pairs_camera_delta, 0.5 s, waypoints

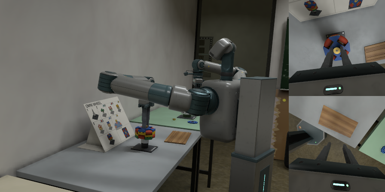R 355 44 1964, -4 99 13, 2 -13 99, 52. L 7 178 1709, -4 99 13, 41 -10 90, 28. Base. Camera 540, 4 -99 -13

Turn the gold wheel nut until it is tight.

R: position x=+0 y=+0 z=+0 | L: position x=+0 y=+0 z=+0 rotation rx=-0.1 ry=+1.1 rz=+0.1 grip=+32 | base forward=+0 left=+0 turn_left=+0.0
